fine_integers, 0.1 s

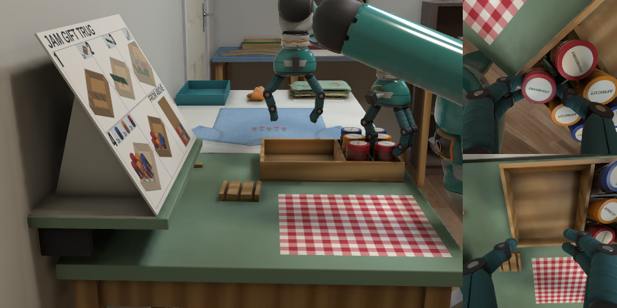R 452 -132 137, 0 0 -100, -100 -1 0, 69, tips 0 -43 146, 12 43 147, -12 42 147. L 251 -108 73, -1 1 -100, 70 -71 -1, 44, tips 0 31 145, 12 -32 147, -12 -29 146. Base. Camera 508 1115 427, 6 -95 -29, -100 -6 -1
45162,-13203,13656,22277,-22118,1,6898,0,-4348,14562,1151,4294,14659,-1152,4226,14702,25070,-10775,7272,-28973,-11854,24,4417,0,3080,14463,1152,-3199,14655,-1151,-2894,14579,0,0,0

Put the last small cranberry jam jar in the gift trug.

45176,-13223,13654,22277,-22118,0,6948,0,-4379,14563,1152,4311,14715,-1151,4261,14704,25073,-10779,7171,-28968,-11855,23,4972,0,3351,14466,1151,-3459,14656,-1152,-3158,14578,-21,-1,-1
